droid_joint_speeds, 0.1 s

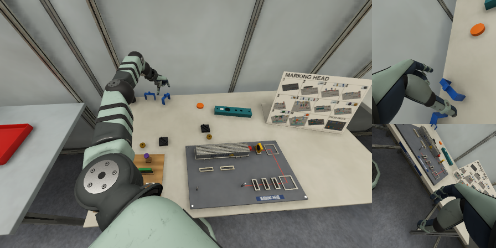R joints 149 36 -66 97 -69 -42 -80, 322 -483 183, 0 0 -100, 58 82 0, 51, tips 12 8 104, 20 71 105, 5 71 105, -8 34 56. L joints 90 60 94 28 60 -15 -116, 548 602 127, -1 -2 -100, -100 -4 1, 61, tips 13 11 103, 13 -89 104, 6 -37 63, -8 -34 56. Torso joints 777. Base. Head 40 52. Camera 111 50 654, 47 40 -79, 64 -76 0

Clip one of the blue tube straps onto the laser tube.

[0.00, 0.00, 0.00, 0.00, 0.00, 0.00, 0.00, 0.37, 0.000, 0.000, 0.000, 0.000, 0.000, 0.000, 0.000, 0.000, 0.000, 0.000, 0.000, 0.000, 0.09, -0.65, -1.83, -0.84, -0.86, -1.30, 1.18, 0.24, 0.000, 0.000, 0.000, 0.000, 0.000, 0.000, 0.000, 0.000, 0.000, 0.000, 0.000, 0.000, 0.000, 0.000, 0.000, 0.00, 0.00, 0.00]
